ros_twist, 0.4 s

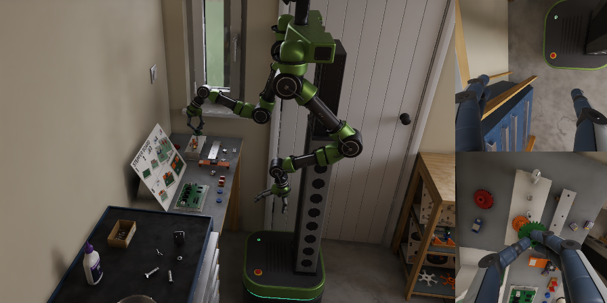R 549 -284 962, -8 -2 -100, -96 -27 8, 1, tips 0 -9 144, 12 7 145, -12 11 146. L 114 201 813, 38 -11 -92, -92 9 -39, 126, tips 0 75 145, 12 -74 147, -12 -74 147. Base. Camera 201 1791 2083, 7 -85 -52, -100 -8 0

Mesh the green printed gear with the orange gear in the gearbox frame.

right_twist: {linear: {x: 0.009, y: -0.032, z: -0.039}, angular: {x: 0.02, y: 0.01, z: -0.03}}
right_gripper: {position: 0.000}
right_thumb: {thumb_x: 0.000, thumb_y: 0.000, thumb_z: 0.000}
right_index: {index_x: 0.000, index_y: 0.000, index_z: 0.000}
right_middle: {middle_x: 0.000, middle_y: 0.000, middle_z: 0.000}
left_twist: {linear: {x: 0.000, y: 0.000, z: 0.000}, angular: {x: 0.00, y: 0.00, z: 0.00}}
left_gripper: {position: 0.126}
left_thumb: {thumb_x: 0.000, thumb_y: 0.000, thumb_z: 0.000}
left_index: {index_x: 0.000, index_y: 0.000, index_z: 0.000}
left_middle: {middle_x: 0.000, middle_y: 0.000, middle_z: 0.000}
cmd_vel: {linear: {x: 0.000, y: 0.000}, angular: {z: 0.000}}
